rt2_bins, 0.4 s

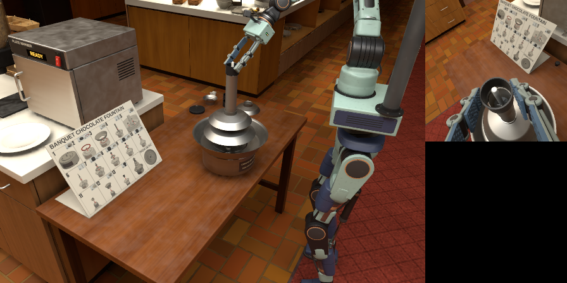R 479 99 460, 44 56 -70, 79 -61 0, 51. Base. Camera 151 1313 923, 27 -80 -54, -95 -33 1

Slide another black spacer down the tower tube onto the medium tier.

0 128 128 122 128 128 128 186 128 128 128
